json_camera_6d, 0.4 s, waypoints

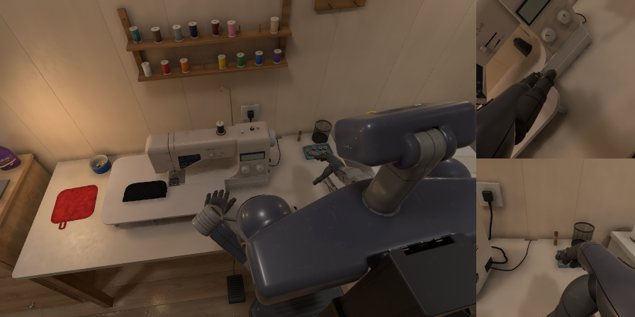R 321 45 1077, -50 32 80, 22 -85 48, 96, tips 15 -12 123, 21 104 125, 4 106 125, -12 107 121, -28 104 102. L -62 221 972, -1 64 77, -10 76 -64, 29, tips 56 -104 74, 27 -143 96, 4 -153 102, -18 -145 98, -40 -123 85. Base. Camera 1749, -4 -64 -77
{"right": {"position": [0.321, 0.045, 1.077], "rotation": [-0.838, -0.414, -0.356, 0.217, -0.851, 0.479], "gripper": 0.096, "thumb": [0.015, -0.012, 0.123], "index": [0.021, 0.104, 0.125], "middle": [0.004, 0.106, 0.125], "ring": [-0.012, 0.107, 0.121], "little": [-0.028, 0.104, 0.102]}, "left": {"position": [-0.062, 0.221, 0.972], "rotation": [0.995, 0.084, -0.054, -0.099, 0.764, -0.638], "gripper": 0.029, "thumb": [0.056, -0.104, 0.074], "index": [0.027, -0.143, 0.096], "middle": [0.004, -0.153, 0.102], "ring": [-0.018, -0.145, 0.098], "little": [-0.040, -0.123, 0.085]}, "base": [0.000, 0.000, 0.000]}

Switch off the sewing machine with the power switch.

{"right": {"position": [0.322, 0.048, 1.071], "rotation": [-0.837, -0.413, -0.360, 0.217, -0.854, 0.474], "gripper": 0.096, "thumb": [0.015, -0.012, 0.123], "index": [0.021, 0.106, 0.124], "middle": [0.004, 0.107, 0.125], "ring": [-0.012, 0.107, 0.121], "little": [-0.028, 0.105, 0.102]}, "left": {"position": [-0.060, 0.224, 0.966], "rotation": [0.995, 0.085, -0.052, -0.098, 0.767, -0.634], "gripper": 0.029, "thumb": [0.056, -0.104, 0.074], "index": [0.027, -0.144, 0.097], "middle": [0.005, -0.153, 0.102], "ring": [-0.018, -0.145, 0.098], "little": [-0.040, -0.122, 0.085]}, "base": [-0.092, 0.000, 0.000]}
